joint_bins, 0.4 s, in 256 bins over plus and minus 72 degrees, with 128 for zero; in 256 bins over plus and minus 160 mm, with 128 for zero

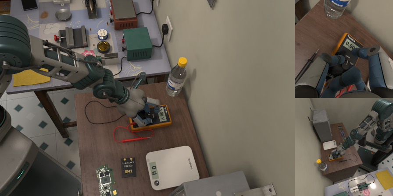R joints -101 52 30 115 7 0 101, 382 517 54, 46 34 -82, 60 -80 -1, 21, tips 0 -10 157, 39 0 158, 0 30 159, 23 0 98. Torso joints 543. Camera 544 138 923, -20 44 -88, 83 54 8

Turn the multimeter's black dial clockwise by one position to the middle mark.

124 124 133 120 143 136 149 10 128 128 128 128 128 128 128 128 128 128 128 128 128
